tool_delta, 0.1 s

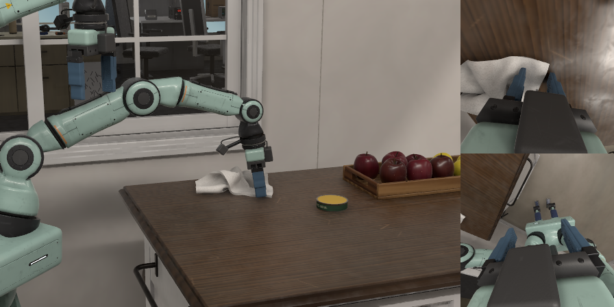R -275 250 1485, 0 100 0, -44 0 -90, 94. L 87 600 1939, 16 99 0, -3 0 -100, 46. Camera 617, 0 25 97, 100 -1 0

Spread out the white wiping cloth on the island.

R500500500 L500500501500500500460
